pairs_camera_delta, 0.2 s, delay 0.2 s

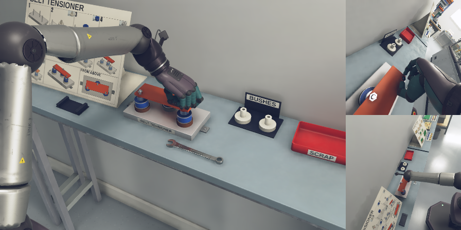R 31 -22 1089, 6 77 64, 92 20 -33, 9, tips 17 30 107, 18 64 108, 6 43 74, -10 40 66, -21 39 60. Base. Camera 1641, -6 -77 -64

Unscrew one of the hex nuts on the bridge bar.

position x=+0 y=+1 z=-1 rotation rx=-0.2 ry=+0.4 rz=+0.3 grip=-7 thumb thumb_x=+0 thumb_y=+5 thumb_z=+0 index index_x=+0 index_y=-5 index_z=+0 middle middle_x=+0 middle_y=+0 middle_z=+0 little little_x=+0 little_y=+0 little_z=+0 | base forward=+0 left=+0 turn_left=+0.0
